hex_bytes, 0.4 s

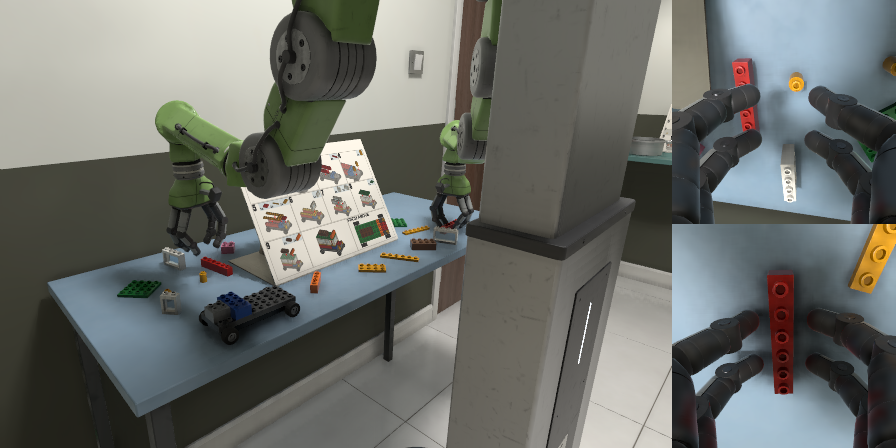R 340 392 1212, 0 100 0, -75 0 66, 32, tips 18 -24 147, 18 24 147, -18 24 146, -18 -24 147. L -290 328 867, 5 100 4, -64 7 -76, 33, tips 18 24 147, 18 -25 147, -18 -24 146, -18 24 147. Base. Camera 413, 0 31 95, 100 0 0

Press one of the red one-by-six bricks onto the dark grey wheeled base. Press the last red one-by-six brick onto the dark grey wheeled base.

800800800800800800BF18008008008008008008008008008008008007526D891B80B7FF78BBDB800800800800800800800800800800800800800800800
